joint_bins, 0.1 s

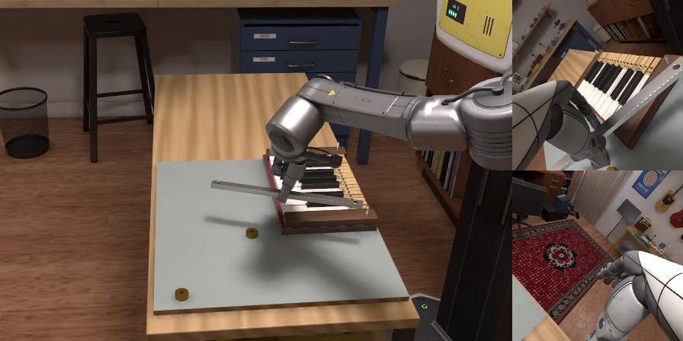R joints 77 74 -28 94 -102 101 -147, 595 -318 593, 0 0 -100, 100 0 0, 104, tips 9 -10 133, 25 112 135, 7 113 135, -11 113 131. L joints 61 45 -76 103 101 -52 -70, 555 60 105, 15 -10 -98, 55 83 0, 4, tips 17 -36 122, 19 -64 124, 7 -48 70, -11 -46 62. Torso joints 884. Camera 1038 1061 810, -33 -79 -51, -93 37 3

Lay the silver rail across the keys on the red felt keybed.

128 128 128 128 128 128 128 255 128 128 128 128 128 128 128 128 128 128 128 128 128 124 128 131 131 120 116 0 128 127 127 129 130 127 128 128 127 128 128 127 128
